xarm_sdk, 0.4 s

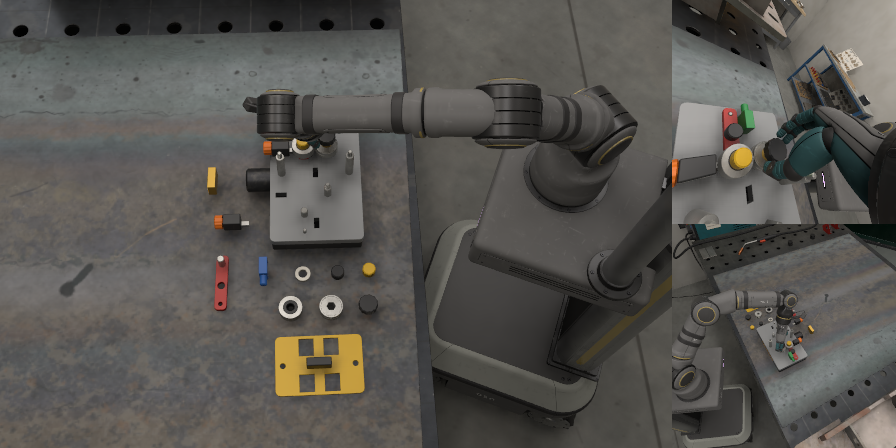R 466 125 104, 0 0 -100, -41 -91 0, 37, tips 12 15 104, 20 64 106, 6 64 106. Base. Camera 216 764 1215, 14 -40 -91, -93 -36 1
arm.set_servo_cartesian([465.9, 125.0, 104.0, 179.9, -0.2, -24.0])
arm.set_gripper_position(387)
arm.move_thumb(12.4, 14.6, 104.3)
arm.move_index(19.6, 64.1, 105.6)
arm.move_middle(5.7, 63.8, 105.6)
base.move(0.0, 0.0, 0.0)

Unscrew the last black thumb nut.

arm.set_servo_cartesian([466.7, 125.0, 104.3, 179.9, -0.1, -22.9])
arm.set_gripper_position(324)
arm.move_thumb(12.4, 18.6, 104.3)
arm.move_index(19.6, 59.6, 105.6)
arm.move_middle(5.8, 59.3, 105.6)
base.move(0.1, 0.0, 0.0)
